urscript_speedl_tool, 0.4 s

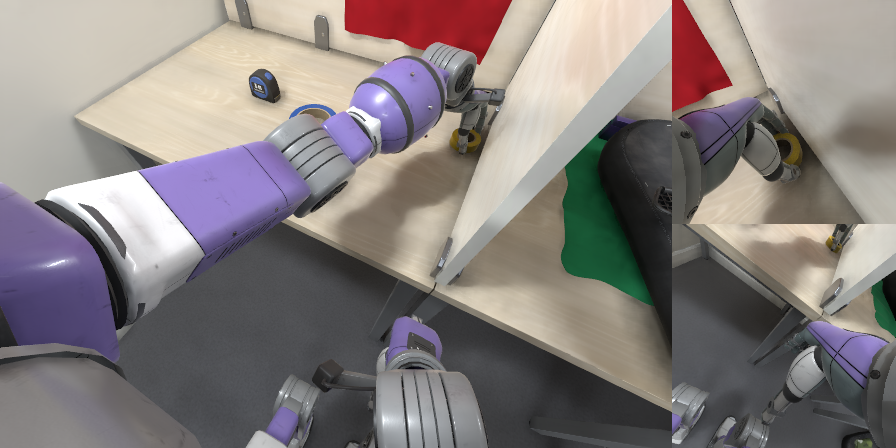R 80 464 40, -11 97 -20, 46 23 86, 96, tips 15 -12 123, 21 106 124, 4 106 125, -13 107 122. L 296 418 483, 26 96 -13, -59 5 -81, 52, tips 16 -12 124, 22 -78 126, 4 -81 126, -12 -77 121. Camera 435, 0 85 53, 100 0 0

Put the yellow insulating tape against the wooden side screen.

speedl(in_tool([0.000, 0.000, 0.000, 0.00, 0.00, 0.00]), a=5) # right
rq_move(0) # right
set_thumb([0.000, 0.000, 0.000]) # right
set_index([0.000, 0.000, 0.000]) # right
set_middle([0.000, 0.000, 0.000]) # right
set_ring([0.000, 0.000, 0.000]) # right
speedl(in_tool([-0.002, 0.000, -0.003, 0.00, 0.00, 0.00]), a=5) # left
rq_move(100) # left
set_thumb([-0.002, 0.051, 0.006]) # left
set_index([0.002, -0.035, 0.004]) # left
set_middle([-0.001, -0.025, 0.003]) # left
set_ring([0.000, -0.011, -0.001]) # left
